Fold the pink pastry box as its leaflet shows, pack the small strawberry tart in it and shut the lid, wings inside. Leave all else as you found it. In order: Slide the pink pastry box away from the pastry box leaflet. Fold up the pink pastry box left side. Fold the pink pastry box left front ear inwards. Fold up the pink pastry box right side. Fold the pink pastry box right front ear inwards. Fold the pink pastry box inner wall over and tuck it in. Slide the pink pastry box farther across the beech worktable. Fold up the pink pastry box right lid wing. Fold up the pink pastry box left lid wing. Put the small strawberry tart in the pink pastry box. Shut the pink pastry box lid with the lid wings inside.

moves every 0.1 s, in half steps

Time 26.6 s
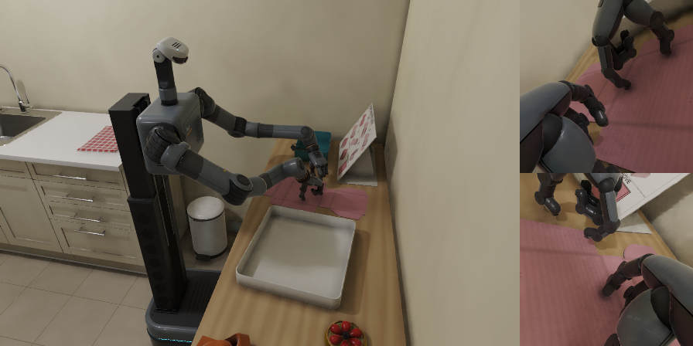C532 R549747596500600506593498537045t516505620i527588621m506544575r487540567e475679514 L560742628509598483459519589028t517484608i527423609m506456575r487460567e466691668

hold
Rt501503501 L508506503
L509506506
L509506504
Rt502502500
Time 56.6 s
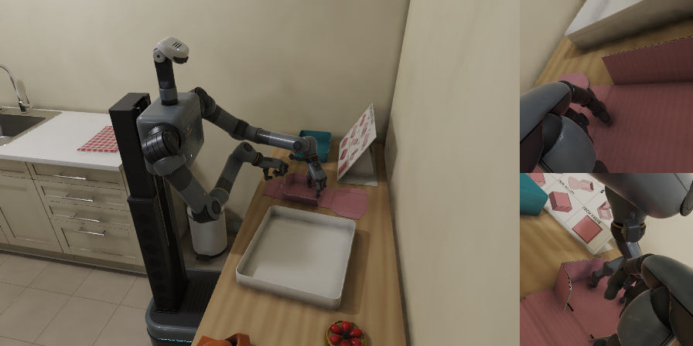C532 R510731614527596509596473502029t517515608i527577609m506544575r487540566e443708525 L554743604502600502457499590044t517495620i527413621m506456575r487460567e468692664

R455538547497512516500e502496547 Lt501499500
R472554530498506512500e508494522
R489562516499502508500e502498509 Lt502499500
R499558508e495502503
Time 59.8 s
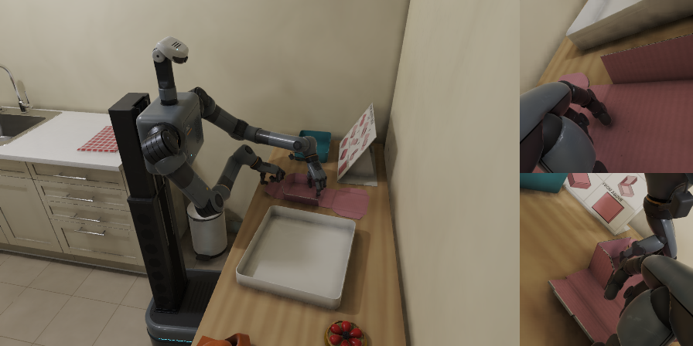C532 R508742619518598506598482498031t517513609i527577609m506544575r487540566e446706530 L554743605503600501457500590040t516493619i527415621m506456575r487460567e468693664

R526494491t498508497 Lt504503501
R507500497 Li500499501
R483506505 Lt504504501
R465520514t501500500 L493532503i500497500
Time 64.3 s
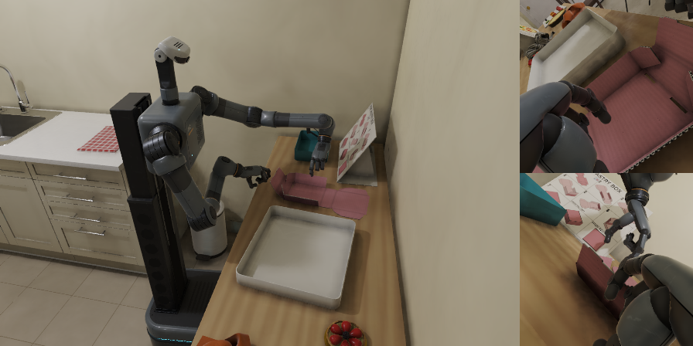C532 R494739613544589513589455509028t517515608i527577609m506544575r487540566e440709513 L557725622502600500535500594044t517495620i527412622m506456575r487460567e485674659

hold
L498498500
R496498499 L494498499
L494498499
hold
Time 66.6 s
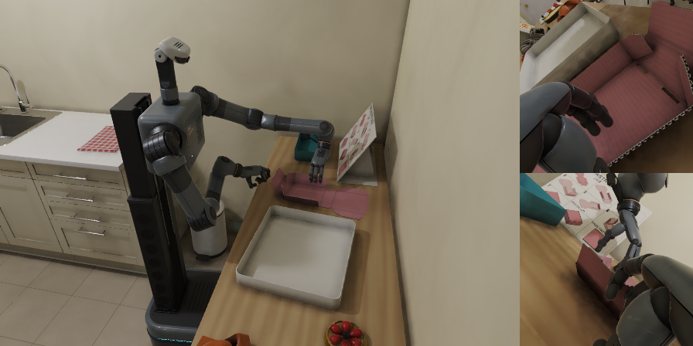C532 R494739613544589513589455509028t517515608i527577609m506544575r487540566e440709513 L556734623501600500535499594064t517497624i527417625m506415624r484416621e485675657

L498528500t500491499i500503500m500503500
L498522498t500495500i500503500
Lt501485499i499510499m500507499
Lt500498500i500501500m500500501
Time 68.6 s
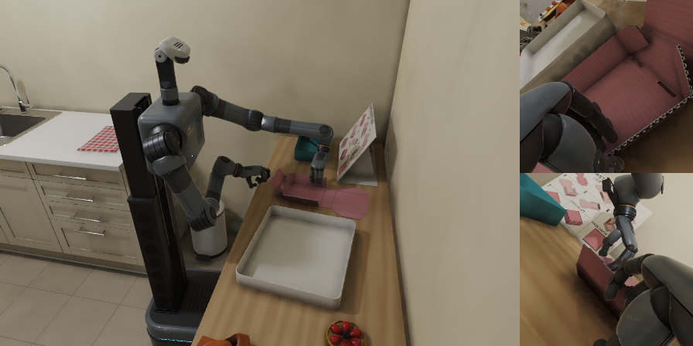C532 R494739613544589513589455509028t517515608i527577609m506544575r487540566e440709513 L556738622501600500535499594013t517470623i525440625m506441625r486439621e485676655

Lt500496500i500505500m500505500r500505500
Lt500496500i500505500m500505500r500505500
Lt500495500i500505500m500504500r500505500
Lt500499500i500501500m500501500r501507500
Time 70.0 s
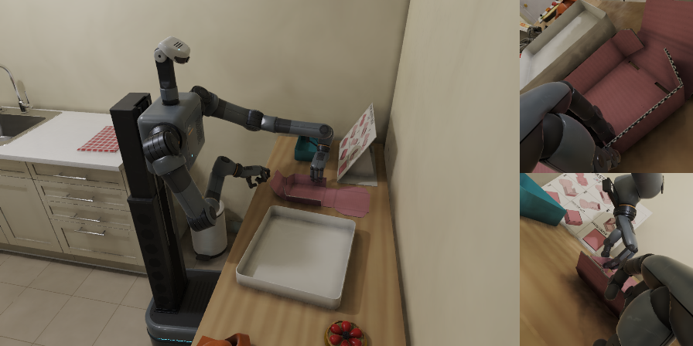C532 R494739613544589513589455509028t517515608i527577609m506544575r487540566e440709513 L556737622501600500535500594000t517462622i524447624m506448624r487450621e485676655

R506502489498496500500 L498506491513500494500
R509502483498496500500 L496510487520500493500
R509504481500494500500 L495514485522500492500
R531496475501486496500 L495516485522500492500
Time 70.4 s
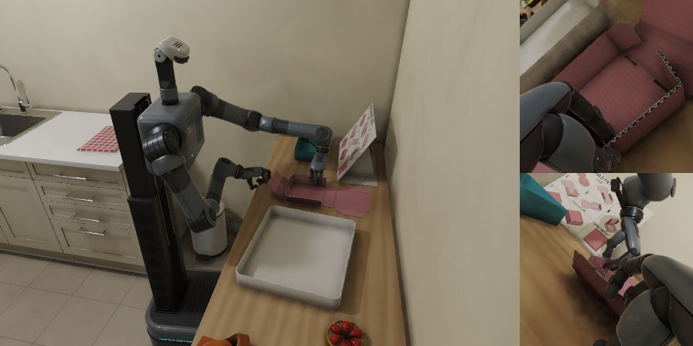C532 R495740610543589514588455513028t517515608i527577609m506544575r487540566e441708509 L556738621506599512535486593000t517462622i524448623m506449623r487451621e484678657

R566482463501474494500e539460430 L493520484520500493500
R587472449504462491500e548438405 L494522487515500497500
R593472436506456487500i500501500e536426391 L496520491m500507497
R590480431511456484500e514432401 L497518493502500500500
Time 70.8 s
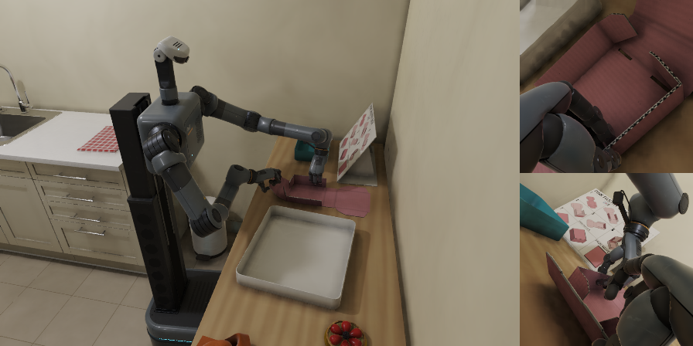C532 R510735601545585527579448533028t518515608i527576609m506544575r487540566e449696491 L555738619510597522534476591000t517464623i524449623m506450623r487453620e483679657

R584494432516456481500e485456424
R564512449513466484500e464496463
R540528473506484491500
R523524498
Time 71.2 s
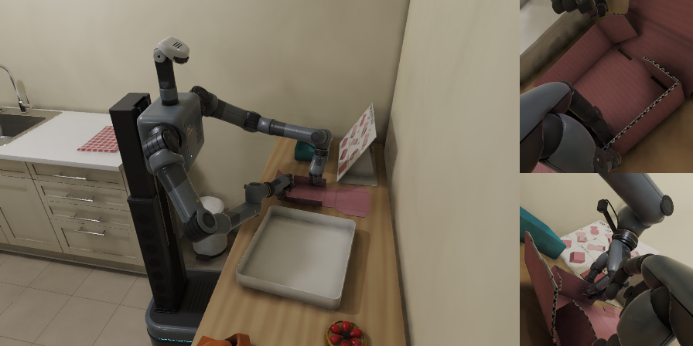C532 R523735590546577543563437545029t517515608i527577609m506544575r487540566e444693482 L555738618511597523534475591000t517464623i524449623m506451623r487453620e483679657

R517512517
R514504525500500502500
R511502526
R511504520494500511500e550468505
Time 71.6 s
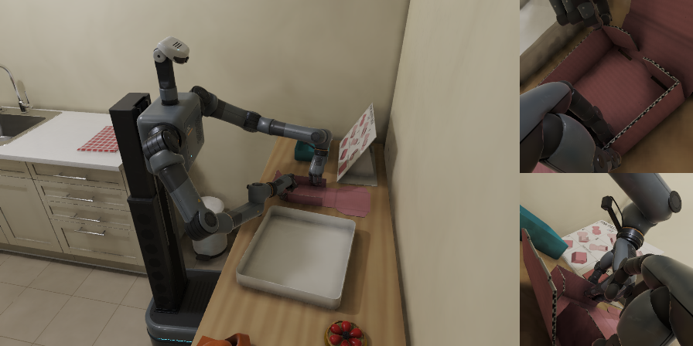C532 R525737595546577544563437545029t517515608i527577609m506544575r487540566e446695486 L555738618511597523534475591000t517464623i524449623m506451623r487453620e483679657

R508510512482500523500e588424496
R509516504472500531500t500501500e604400501
R508518501469500537500e599394514
R502514500474508534500e579410525
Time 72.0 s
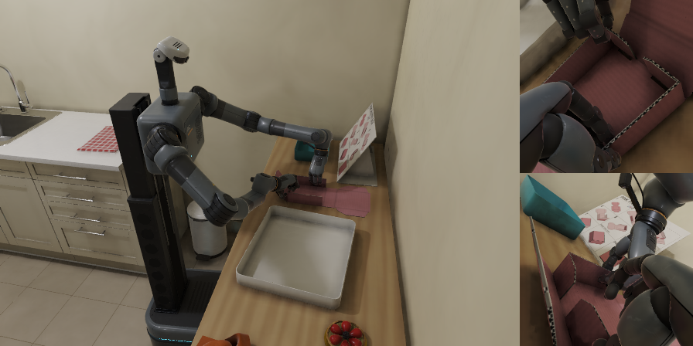C532 R525740595529591530574459553028t517516608i527577609m506544575r487540566e465677487 L555738618511597523534475591000t517464623i524449623m506451623r487453620e483679657

R495508495482524523500
R489504494490536512500
R487502494495544507500
R490502500497548504500e500532535
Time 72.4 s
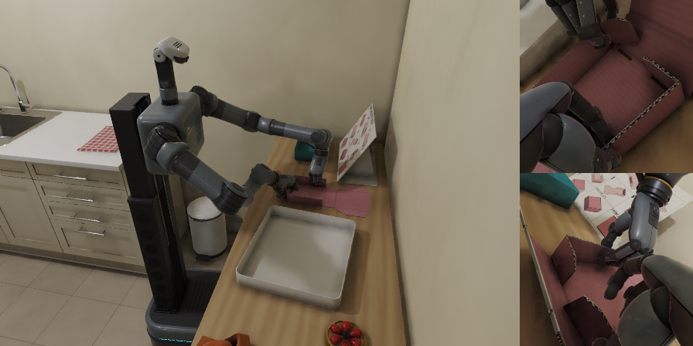C532 R523741594522596516589473537028t517516608i527577609m506544575r487540566e470673492 L555738618511597523534475591000t517464623i524449623m506451623r487453620e483679657

R496502513500552502500e502538553
R502500525500552500500e506542568
R506502534500544502500e504538576 Lt504469485m500507496r500502499
R509504538499536504500e504528576
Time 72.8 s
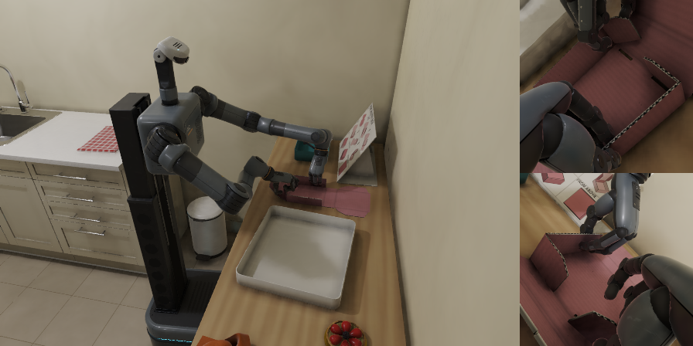C532 R523741598525597507597475504028t517516608i527577609m506544575r487540566e471681504 L555738618511597523534475591000t517464623i524449623m506451623r487453620e483679657

R511504541499532504500t500499500
R508502534499526504500
R505500519500514502500
R503502505
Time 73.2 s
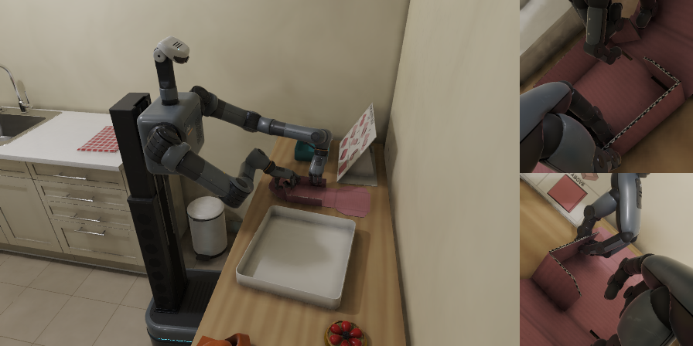C532 R525741605523597503596477486029t517515608i527577609m506544575r487540566e471684517 L555738618511597522534475591000t517464623i524449623m506451623r487453620e483679657

hold
hold
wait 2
R504504501
R506504501
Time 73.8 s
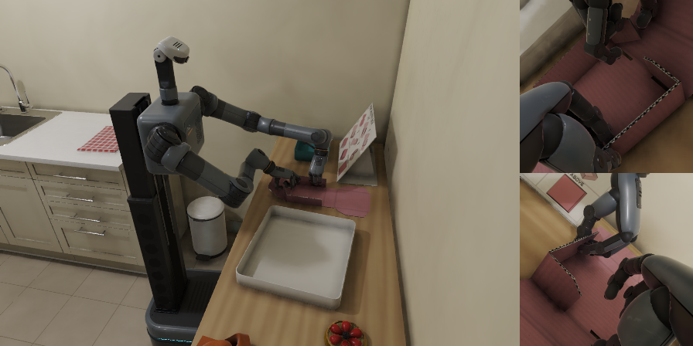C532 R525741605523597503596477486029t517515608i527577609m506544575r487540566e471685517 L555738618511597523534475591000t517464623i524450623m506451623r487453620e483679657

Rt501501500
hold
hold
R501474496500494498500
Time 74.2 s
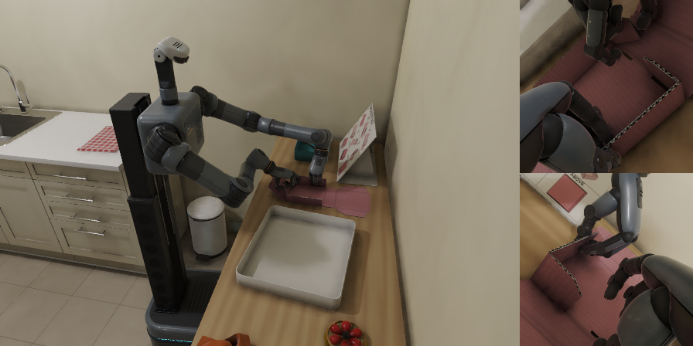C532 R525742605523597503596477486028t518516608i527577609m506544575r487540566e471685517 L555738618511597523534475591000t517464623i524450623m506451623r487453620e483679657

R495448493501486494500t500499500
R478446496499482492500e509478463
R455460502500480490500e504484468
R431478510501480486500e494500475
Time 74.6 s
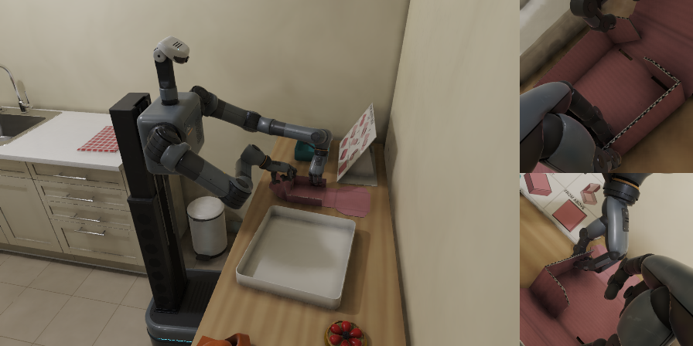C532 R520731604529596506596471498029t518515608i527577609m506544575r487540566e473681510 L555738618511597523534475591000t517464623i524450623m506451623r487453620e483679657

R412494512503480484500e489512482
R403502517503480484500e488514490
R405504517503482484500e488514498
R416516513503484486500e487516504
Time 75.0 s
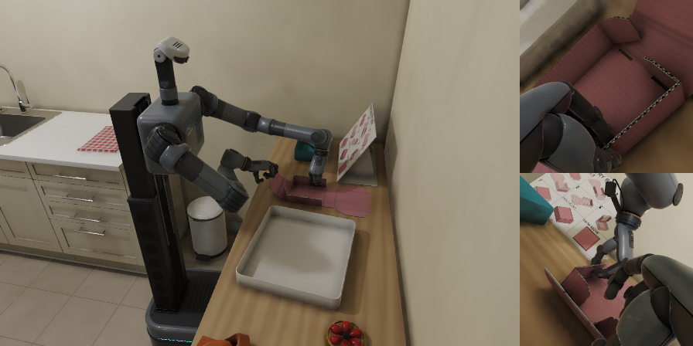C532 R500730608539591513591459511029t518515608i527577609m506544575r487540566e470684507 L555738618511597523534475591000t517464623i524450623m506451623r487453620e483679657

R433530508500486490500e487518504
R460550505499492494500e487520506
R484566501500496498500e487520506
R494566499e487518506
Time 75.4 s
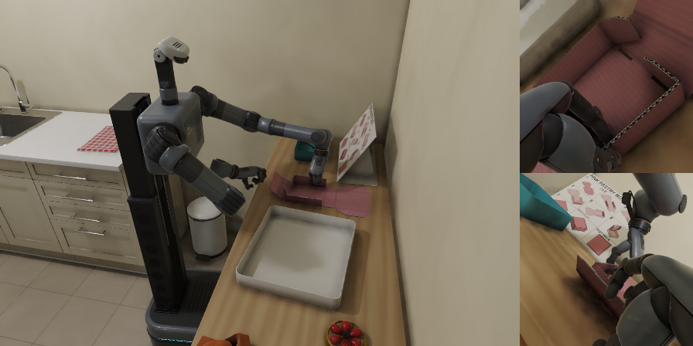C532 R490739609544588516587454517029t518515608i527577609m506544575r487540566e467688509 L555738618511597523534475591000t517464623i524450623m506451623r487453620e483679657

R498554498e489514504
R500530500
R502512500
hold
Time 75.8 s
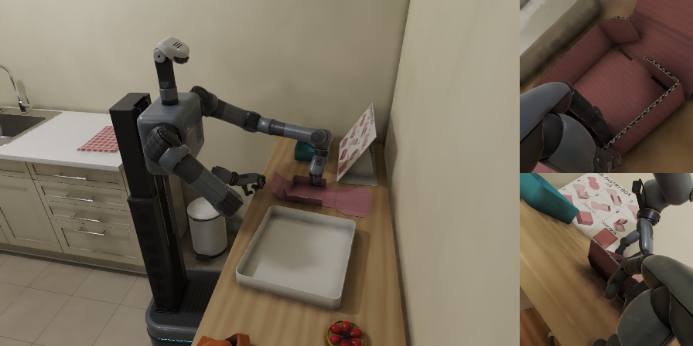C532 R489746609543589516587454517029t518515608i527577609m506544575r487540566e466690509 L555738618511597523534475591000t517464623i524450623m506451623r487453620e483679657

hold
R528492493
R553482485
R563480479500494500500e522462467
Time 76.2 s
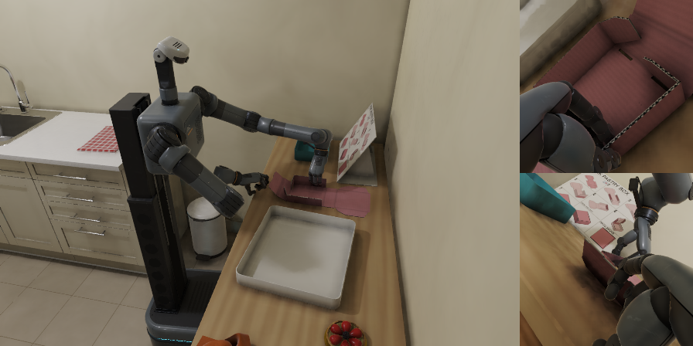C532 R494745607543589516587454517029t518515608i527577609m506544575r487540566e467688507 L555738618511597522534475591000t517464623i524450623m506451623r487453620e483679657

R559480476502488498500e524454460
R560476472503480494500e520446449
R565472467503474492500e515438440
R573470458506466491500e509428430
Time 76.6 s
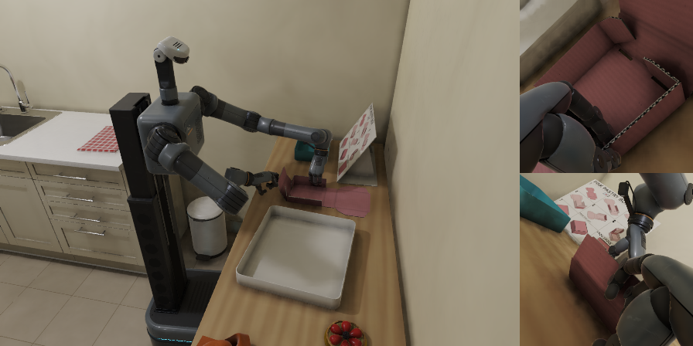C532 R506739602544587524582451528029t518515608i527577609m506544575r487540566e471676497 L555738618511597522534475591000t517464623i524450623m506451623r487453620e483679657

R578474451508462487500r500500501e499428427
R579484445511460486500e486446432
R575498445511462486500e477472445
R561510454510474490500e479494468
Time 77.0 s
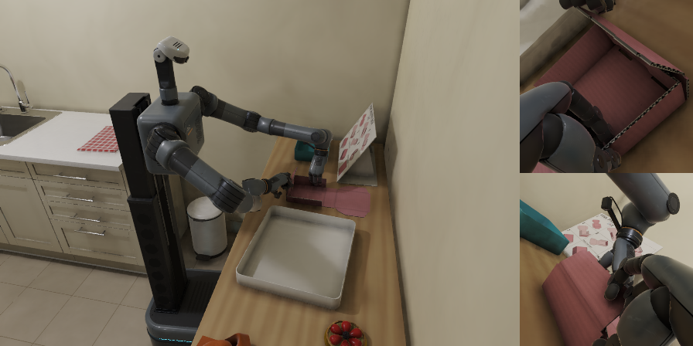C532 R522734592544580542566440545029t518515608i527577609m506544575r487540567e469665483 L555738618511597523534475591000t517464623i524450623m506451623r487453620e483679657

R542520473507488493500
R527518497
R519514518
R517514528498500502500t499500500i500501501
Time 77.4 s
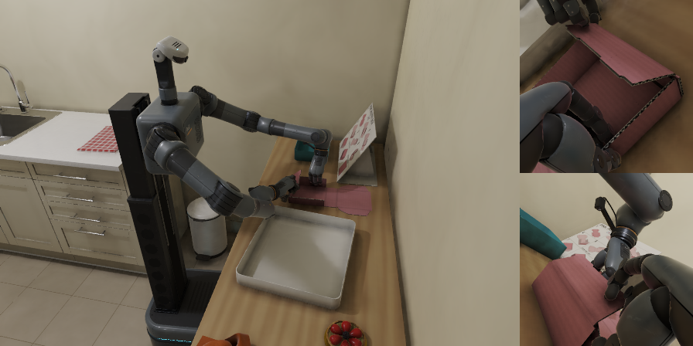C532 R526735590544577546561436547027t519517607i527576608m506544575r487540567e468666483 L555738618511597523534475591000t517464623i524449623m506451623r487454619e483679657

R519516528t498499501
R519520520490502510500t497497501
R515526517479500527500e533468530 L498518500
R515530517471500535500t499497502i500502502e551438546
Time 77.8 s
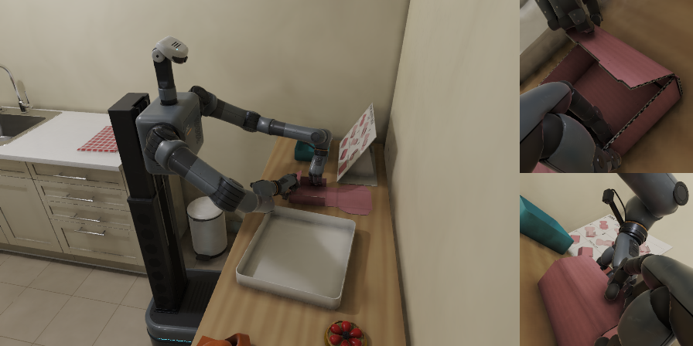C532 R527736592537584540567447552026t516517607i527576608m506544575r487540567e472663486 L555738618511597523534475591000t517464623i524449623m506452622r488454619e483679657

R513534517467500535500e556420561
R508534510475510528500t501497502e546430561
R502530500486528520500t502497502
R494528497494542511500t503497502
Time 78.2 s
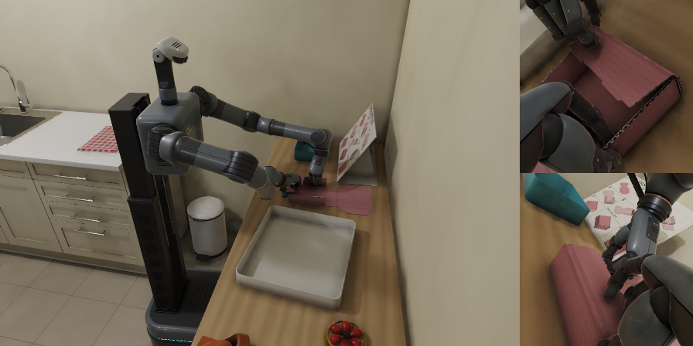C532 R527738593521595522580470552027t514517607i527577609m506544575r487540567e482645497 L555738618511597522534475591000t517464623i524449623m506451623r488454619e483679657

R489526494495546507500t504496502
R489516502495550503500t501500500e512510543
R492514513498554502500t500501499i500498501e514520559
R495514526497550504500t500502499e512528565 L498518500
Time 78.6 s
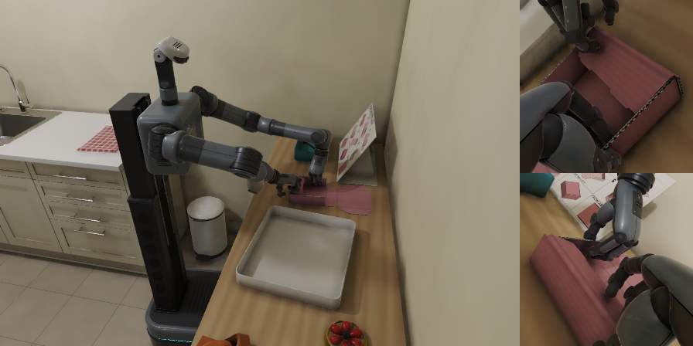C532 R526740593524596514593473525031t518514609i527579609m506544575r487540567e484647506 L555738618511597523534475591000t517464623i524449623m506451623r488454619e483679657

R499512536497542506500e509530565
R501512541497534508500i500499501e504530566
R505512542497530508500i500498500e501528563
R502514533497520506500e499522549
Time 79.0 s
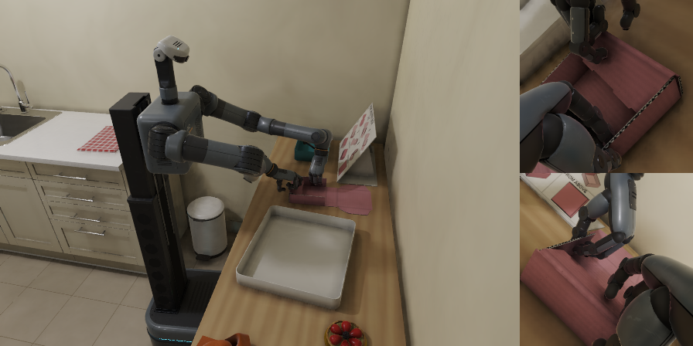C532 R528740601524597506597476494029t518516608i527578609m506544575r487540567e486653518 L555738618511597523534475591000t517464623i524449623m506452622r488454619e483679657

R499512518 L498516500
hold
R498508502500500502500
Ri500498500
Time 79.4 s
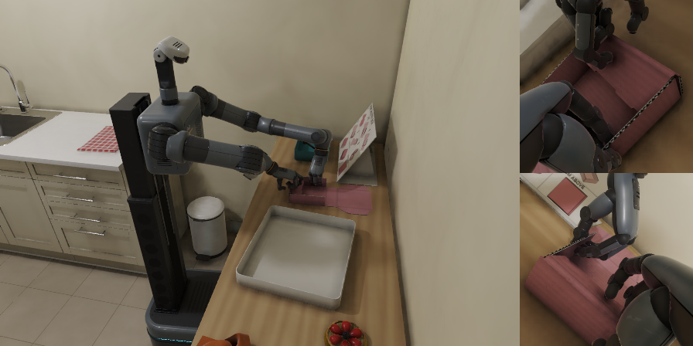C532 R528741603523597505597477490028t518516608i527578609m506544575r487540567e486654521 L555738618511597523534475591000t517464623i524449623m506451622r488454619e483679657

Rt500501500
R506512509498500512500t500505500i500499500
R516516523499502526500
R518520526499502536500t500504500i500500501
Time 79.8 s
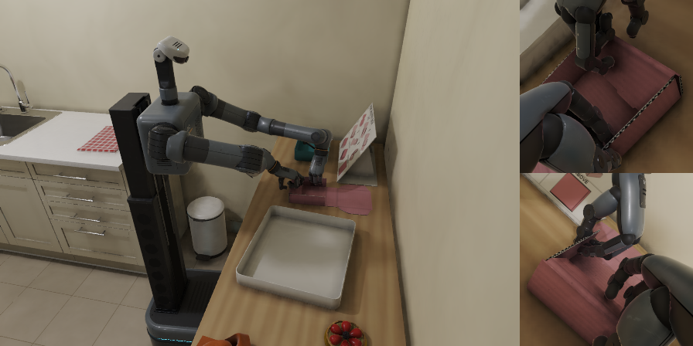C532 R529741605515599504598485489025t518519608i527577608m506544575r487540567e486654523 L555738618511597523534475591000t517464623i524449623m506451622r488454619e483679657

R510522514501500539500t500503500
R506518503501498539500e501496506
R502518498501498539500e501496508
R502516500501500539500t500501500e500502512
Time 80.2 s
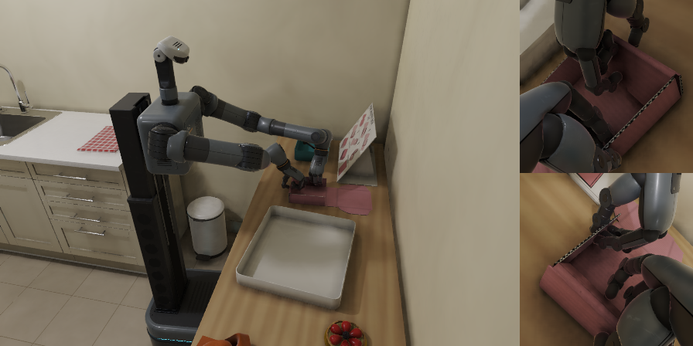C532 R529744607488599505599513490022t518522608i527577609m506544574r487540567e486654525 L555738618511597523534475591000t517464623i524449623m506451622r488454619e483679657

R502514500501500539500t500501500e499506516
R502510502501500529500e497506514
R502508502501500514500t499501500
R500506500t499501500
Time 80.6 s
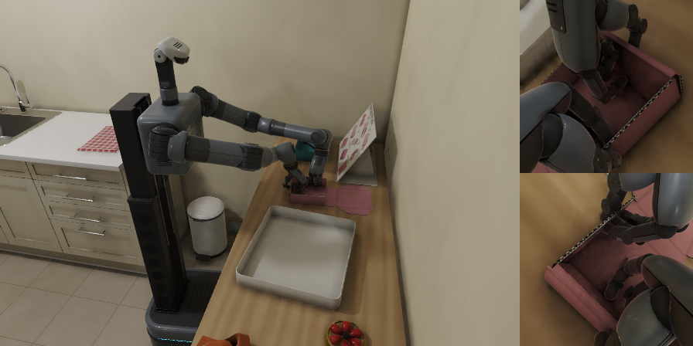C532 R528745607468594507594533490021t518523608i527577609m506544574r487540567e485655528 L555738618511597522534475591000t517464623i524449623m506451622r488454619e483679657

Rt500501500
Rt500501500
Rt501499499i500497499r500500499
Rt501500499i500496499m500500499r500500498
Rt500500499m500500498r500500497
Ri500496499m500500498
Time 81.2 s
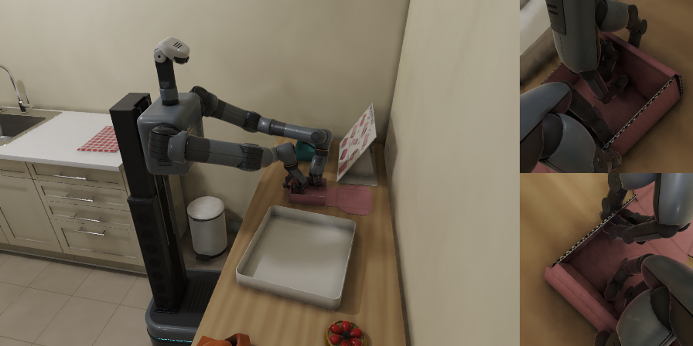C532 R528745607468594507594533490020t518524607i527576609m506544574r487540566e485655528 L555738618511597522534475591000t517464623i524449623m506451622r488454619e483679657

Rt500501500m500500498
hold
hold
Ri500497500 Lt502477491i499510495m500504498
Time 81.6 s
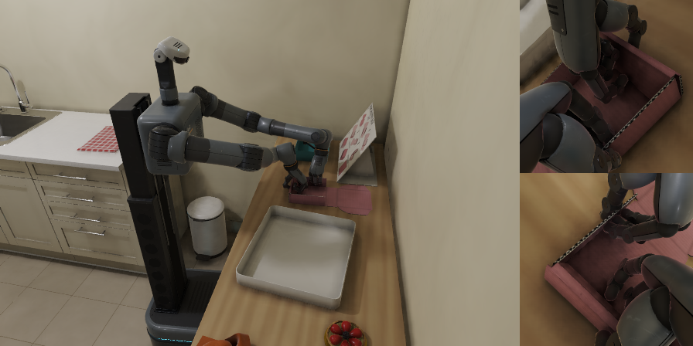C532 R528745607468594507594533490019t518524607i527575608m506544572r487540564e485655528 L555738618511597522534475591000t517464623i524449623m506451622r488454619e483679657

R502504500 Lt501493498i500503499m500501499
Ri500497500 Lt500501500i500499500m500499500r500499500
Rt500501500i500497500 Lt500501500i500499500m500498500r500498500
R500502500t500502500 Lt500501499i500498500m500497500r500497500
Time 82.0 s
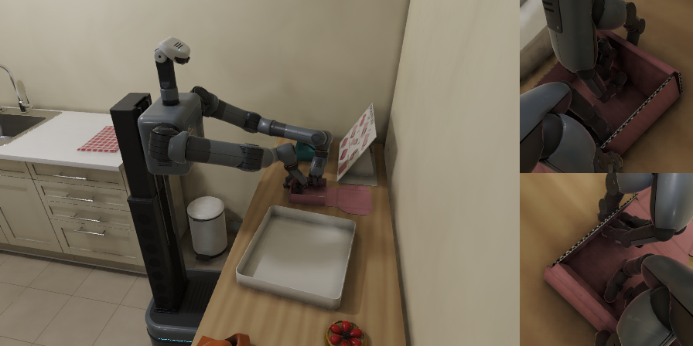C532 R529746607467594507594533490018t518524607i526573608m506544572r487540564e485655528 L555740618510597523534475591001t517467623i524448623m506450622r487453619e483680657

Ri500498500 L498504500t500501499i500498500m500497500r500497500
Rt500503499i500497499r500501499 Lt500505500i501492501m500491501r499491501
Rt500504499i500496499m500500499 Lt500512500i501485501m500484502r499485501
Rt500505499i500495499r500500499 Lt500515500i502482501m500486501r498481502
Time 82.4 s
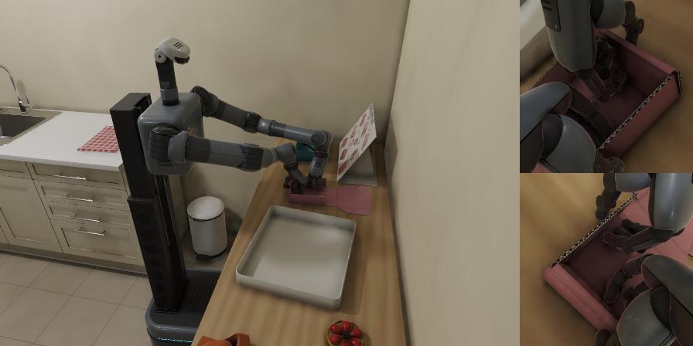C532 R528746607468594507594533490016t518525607i526572608m506544571r487541563e485655528 L555740618510597523535475591022t517475623i525436624m506437624r486441620e483680657

Rt500505499m500500498r500500498 Lt500511501i501485501m500485501
Rt501506498i500495499m500500497r500500497 Lt500505501m500489501r499489501
Rt501507498i500495499m500500497 Lr499492500
Ri500494498m500500497r500501497
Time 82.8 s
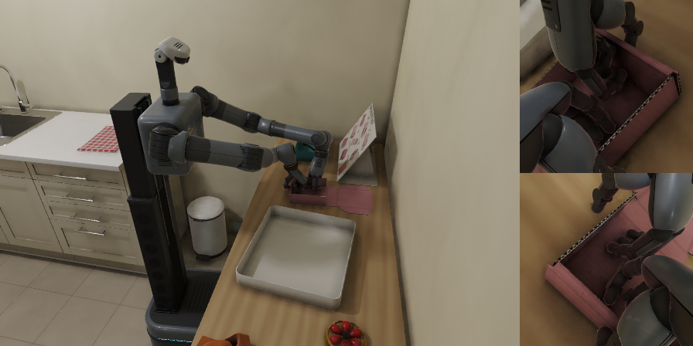C532 R528746607468594507594533490013t518528606i526569608m506544568r487541561e485655528 L555740618510597523535475591041t517483624i526425625m506425625r485427621e483680657

Rt501507498i500494498m500500497 Lr500497500
Rt500508498i499494498r500501498
Rt500508498i499494499
Rt501509497i500494499
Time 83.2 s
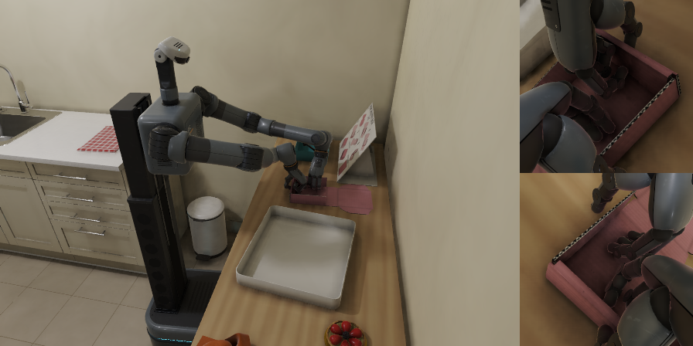C532 R528746607468594507594533490008t518530607i526564607m506545566r487542558e485655528 L555740618510597523534475591042t517483624i526425625m506424625r485424621e483680657

Rt501510496i500494498
R500504500t501512496i500493498 L502492500498498502500
Rt501512495m500499500r500500501 L505464507491488502500
Rt501513495i499493497 L506440513483478505500
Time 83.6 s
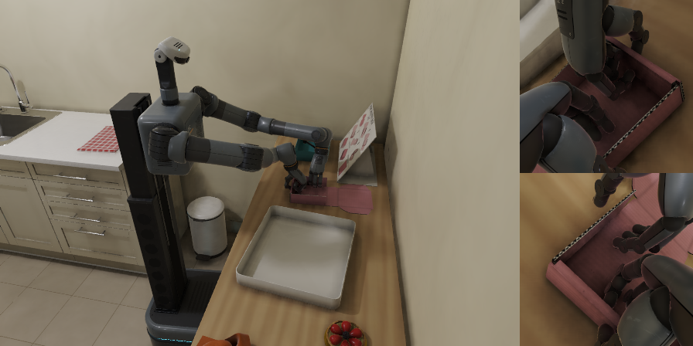C532 R528746607468594507594533490007t518531607i525563607m506545565r487542558e485655528 L555735619508598519529480593042t517483624i526425625m506424625r485424621e483679658

Ri499493497 L493436515479476506500
Rt501514494i499493497 L475448516475476506500
Ri499492497 L444468518471478505500
Rt501515493 L419486522467480504500
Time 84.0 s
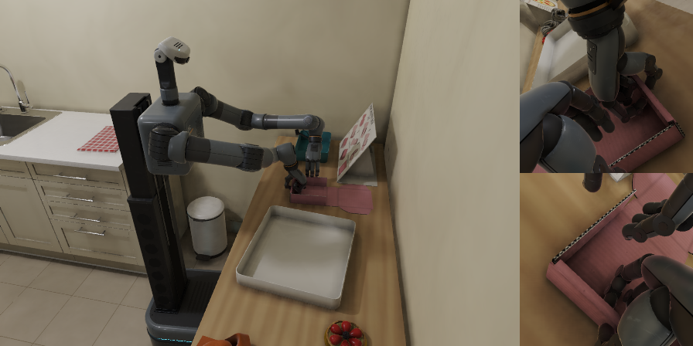C532 R528746607467594507594533490005t518532607i525561607m506545565r487542559e485655528 L547726622503600500513500599042t517483624i526425625m506424625r485424621e474682669

Rm500499500r500500499 L413494523467482504500
Rt502516493 L423500521471484505500
Ri500493496 L443514514479488504500
Rt502519491i499490495m500499499 L464524510487492504500
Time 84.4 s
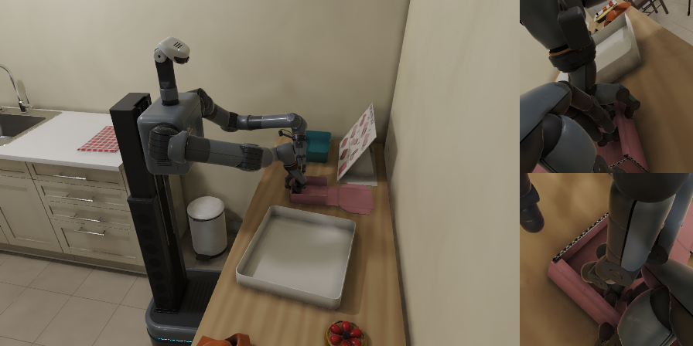C532 R528746607467594507594533490004t518533607i525559607m506546565r487542558e485655528 L532727625501598482502518598042t517483624i526425625m506424625r485424621e455689680

L483518505
Rt502520490i499489495r500500499 L496508501498500502500
hold
Rt502521489i499489494
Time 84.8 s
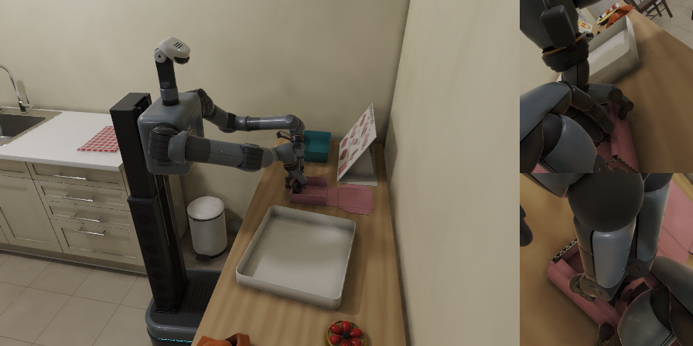C532 R528746607468594507594533489004t517533607i525559607m506546565r487542557e485655528 L531728626501598480501520598042t517483624i526425625m506424625r485424621e452690681

Rt503521489r500501499 L502504500
L512512500
L518522501
L514530501
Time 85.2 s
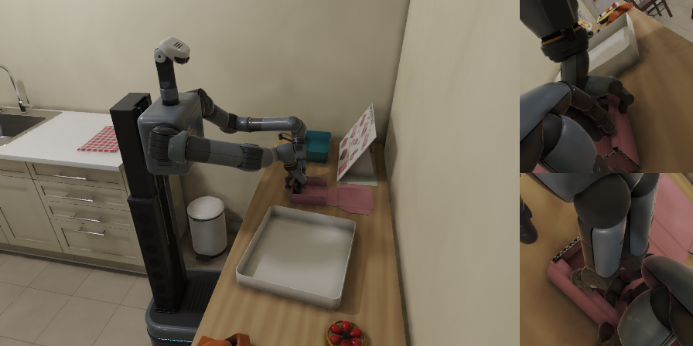C532 R529746607468594507594533489004t517533607i525559607m506547565r486543556e485655528 L533731626501598480502520598042t517483624i526425625m506424625r485424621e454691680

L504532501
L500530502
hold
L502528498
